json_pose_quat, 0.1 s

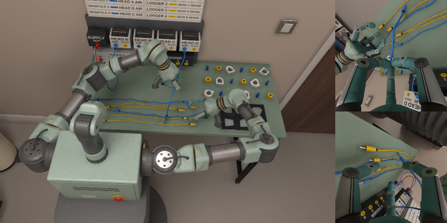R 382 -353 943, 4 76 -64, 3 64 77, 59, tips 0 -37 146, 33 19 146, -32 19 147. L 448 -267 1069, -1 -42 -91, 9 90 -42, 0, tips 0 9 134, 5 -5 133, -7 -4 133. Base. Camera -302 -198 2035, 53 -3 -85, 2 -100 5
{"right": {"position": [0.382, -0.353, 0.943], "rotation": [0.011, 0.022, 0.906, 0.422], "gripper": 0.059, "thumb": [0.000, -0.037, 0.146], "index": [0.033, 0.019, 0.146], "middle": [-0.032, 0.019, 0.147]}, "left": {"position": [0.448, -0.267, 1.069], "rotation": [0.006, 0.047, 0.976, -0.214], "gripper": 0.000, "thumb": [0.000, 0.009, 0.134], "index": [0.005, -0.005, 0.133], "middle": [-0.007, -0.004, 0.133]}, "base": [0.000, 0.000, 0.000]}

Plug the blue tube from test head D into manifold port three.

{"right": {"middle": [-0.033, 0.019, 0.146]}, "left": {"position": [0.447, -0.269, 1.069], "gripper": 0.008, "thumb": [0.000, -0.008, 0.120], "index": [-0.013, 0.007, 0.114], "middle": [0.013, 0.008, 0.113]}}
